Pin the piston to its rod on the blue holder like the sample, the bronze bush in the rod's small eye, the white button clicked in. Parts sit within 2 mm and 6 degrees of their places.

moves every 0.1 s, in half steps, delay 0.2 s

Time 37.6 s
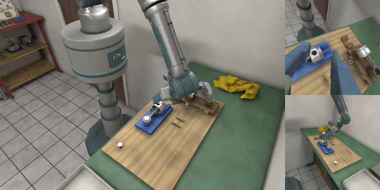C541 R524643408489578562597496522059e491521418

R508500508499428503500
R509500505500426500500
R508500503500426500500
R510502502498428501500
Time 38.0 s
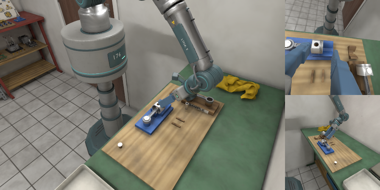C541 R526643409459578548573497568059e502527426

R512502502498428501500
R511502500498428501500
R511502500498428501500
R511504500498428501500
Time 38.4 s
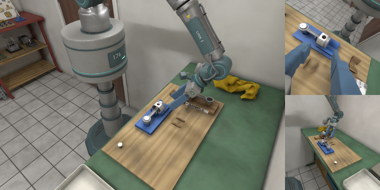C541 R528644409442578524535497593059e511528436

R513504499497428499500
R514504498499428498500
R517504499500428500500
R520506501498428501500
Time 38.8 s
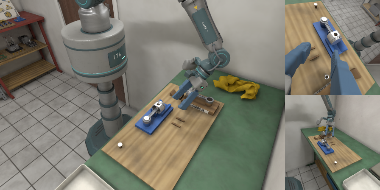C541 R532646408438578487478498597059e517524446

R520508501497428499500
R520508501499428498500
R520508501499428498500
R522510502499430498500
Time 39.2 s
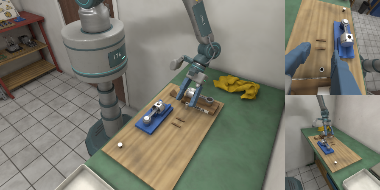C541 R536647408453577457432499573059e520517456

R523514503499436498500
R522518506499450498500
R516520507500470500500
R508516503502486499500
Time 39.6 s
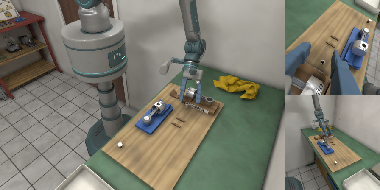C541 R541650408479577440406500533059e521512461

R503506501
hold
hold
hold
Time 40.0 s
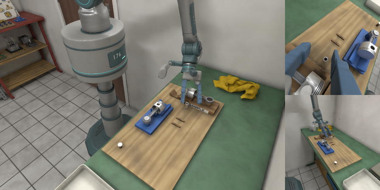C541 R543653409485578439403500524059e522514461

hold
R497498497
R496498495
hold
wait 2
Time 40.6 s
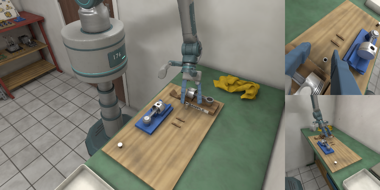C541 R543653409485578439403500524059e521514461

R500504500499500498464
R502510499
R503514501
R503516501499500498500
R503514501
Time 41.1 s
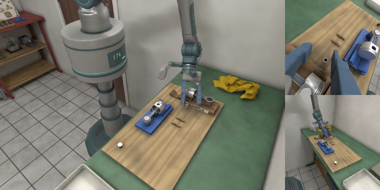C541 R543655409485578439403500524047e522515461

R502512499
R502508499
R500506500
R500502500
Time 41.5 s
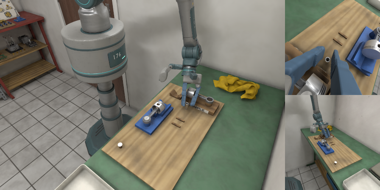C541 R544658409486578439403501524023e523518461

hold
hold
hold
R498496501500500500477
hold
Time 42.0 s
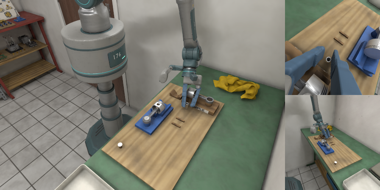C541 R545659408486578439403501524023e523519461

hold
R497498499
hold
hold
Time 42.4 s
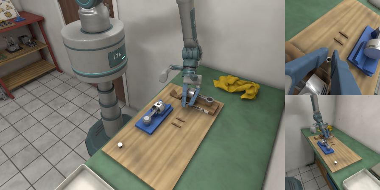C541 R545659409486578439403501524013e523519461

R496490500
R490478498
R476462495502500499500
R457450490506500500500
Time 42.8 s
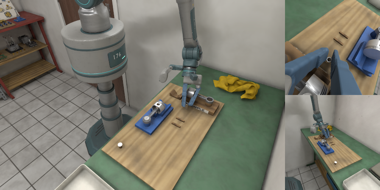C541 R545658408486578439403501524013e523519461

R437442485513500499500
R423442480519500499500
R411446478523500497500
R406452476523502497500
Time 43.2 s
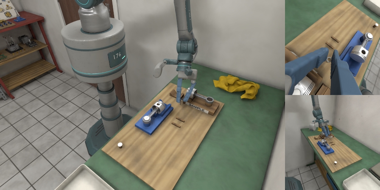C541 R537650406486580442403501524013e517508458

R408464477521502498500
R415476479517500499500
R432490483511500500500
R454504489
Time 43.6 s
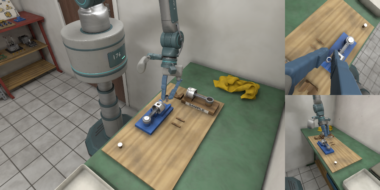C541 R517640401489589457403499523013e502492448

R477512497
R492508501
R497500503500500500500
hold
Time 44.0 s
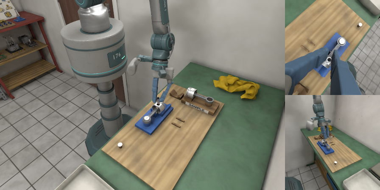C541 R509641398488591460403498523013e496490442

hold
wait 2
R501498502
R500498504
hold
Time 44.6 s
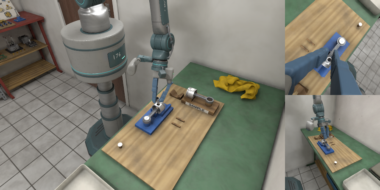C541 R509641399488591460403498523013e496491442

R499498503
hold
hold
R499502503
R499506503
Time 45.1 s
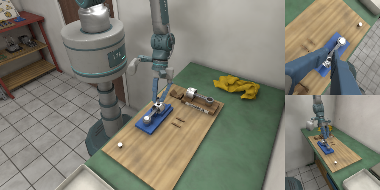C541 R509641399488591460403498523013e496491442

R499508503
R498508501
R498506501497502499500
R497502499494502500500
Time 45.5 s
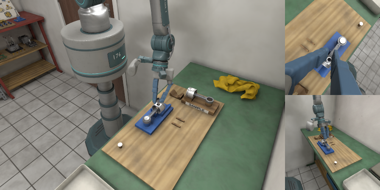C541 R509642399488591460403498523013e497492442

R496498502486500503500
R497496503481500506500
R500496506476500505500
R501496508474500506500
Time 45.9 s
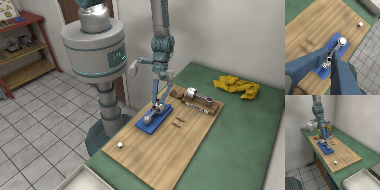C541 R509643398487589456403498524013e499494442

R499500509480500504500
R498504505486500503500
R497508503492500501500
R499510503
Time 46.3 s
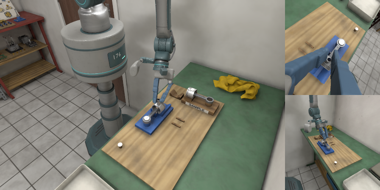C541 R509643400484580443403499524013e505498447

R499508503498500501500
R498510501
R498508501
hold
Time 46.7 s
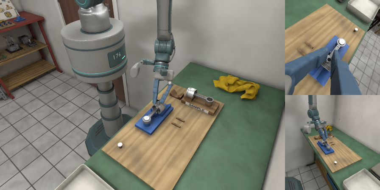C541 R509645400484578440403499525013e508501447

hold
R498498501500500500521
hold
hold
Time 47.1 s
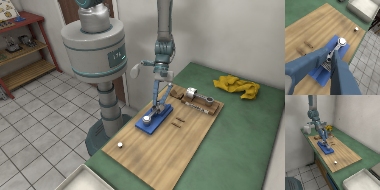C541 R509646400483578440403498524013e508502447

hold
hold
R496498502
R494496502
R494486502
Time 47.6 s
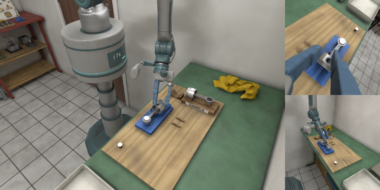C541 R509646400483578440403498525034e508502447

R493476499
R484474487
R471480471503504501500
R452490451504510505500
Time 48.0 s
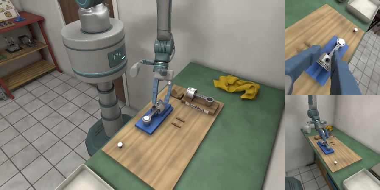C541 R509645400483578440403498524034e507500447

R435498436508516508500
R423506430510520513500
R420510427512524514500
R421514429513526516500
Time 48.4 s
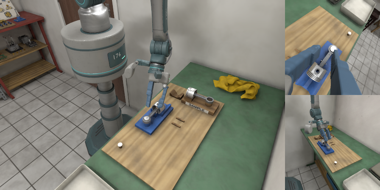C541 R500642391477579443405494530034e500498440

R423518428515526515500
R423522430515524515500
R423524430512524514500
R430526436511520511500
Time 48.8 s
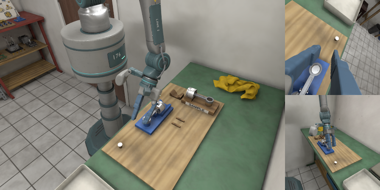C541 R483646375460581457413481545034e490503427

R440528443508514508500
R457526459504508505500
R473524477502504504500
R487512490
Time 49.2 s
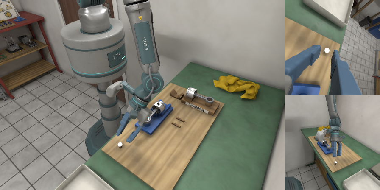C541 R469652361448580471422469555034e482513415

hold
hold
hold
hold
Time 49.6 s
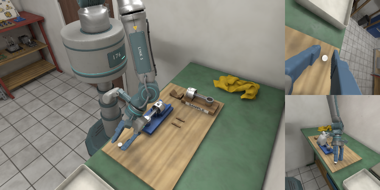C541 R465655357446580473424467556034e479518412

hold
R499504503498500501493
R500512504
R500516504
R499514503498500501500
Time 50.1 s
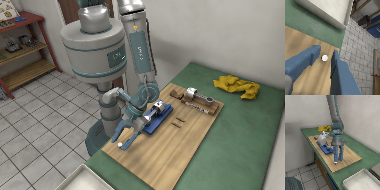C541 R465655357446580473424468556034e480518412

R501514502
R503512501
R503508501
R502504499
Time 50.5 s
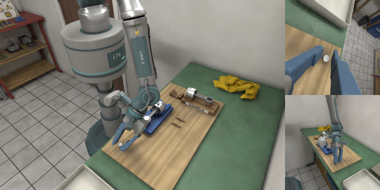C541 R465659357446579472424468557027e481522411

hold
hold
R499498503500500500487
hold
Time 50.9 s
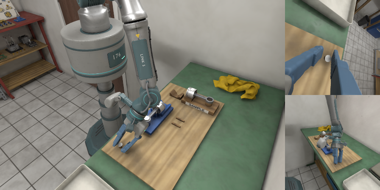C541 R466661357445579472424468557027e481524411

hold
hold
R499496503
R499484503500500500497
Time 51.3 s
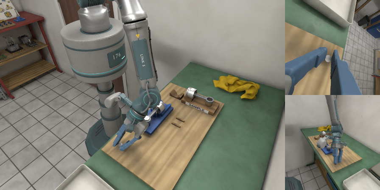C541 R466661357445579472424468557016e481524411

R502472506
R510466513
R521466526
R538464545500504500500
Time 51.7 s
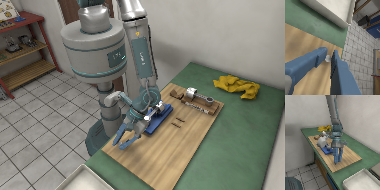C541 R466658357445579472424468556016e481521412

R554460562500506500500
R566460577501508502500
R574462584501510502500
R577466587501512502500
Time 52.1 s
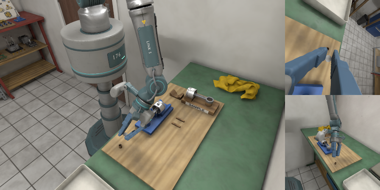C541 R473652365445579473425468558016e486514417

R575468588503514501500
R576472590503514501500
R577478587503512501500
R573486582503510501500
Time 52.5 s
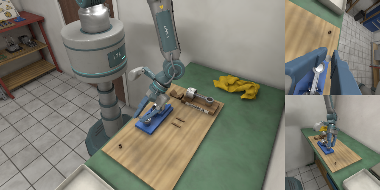C541 R489645382442578477430467563016e497509429

R565494573
R546504554502504499500
R527512534
R511510515502502499500
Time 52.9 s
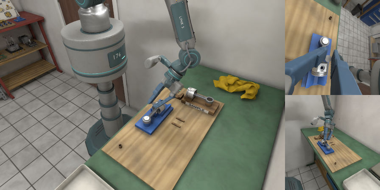C541 R504642399440578482435466567016e506508439

R502504504
hold
hold
hold
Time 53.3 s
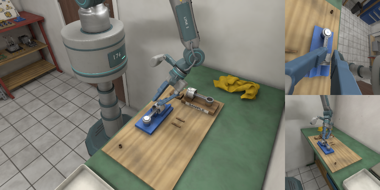C541 R508644403440578483435465568016e509510442

R500498500503500501500
hold
R498502501503500501500
R498504501
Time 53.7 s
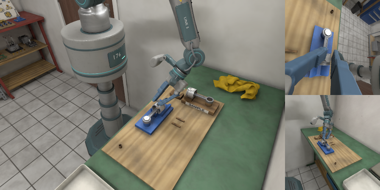C541 R508644403440578484435464568016e509510441

R498506501
R498508501
R498510501
R498508501
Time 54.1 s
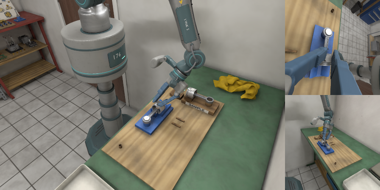C541 R508645403440578485436463567016e509511441

R498504501
hold
hold
R498498501
hold
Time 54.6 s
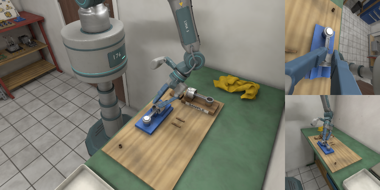C541 R508647403440578484436464567016e509513440

hold
hold
R499498503500500500507
hold
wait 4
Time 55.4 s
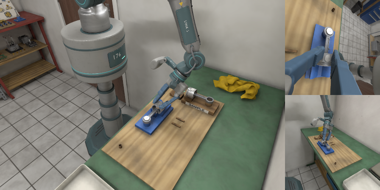C541 R508647403440578485436464567023e509513441

hold
R497498503
R497496503
R499490503
R502488499
R510490494
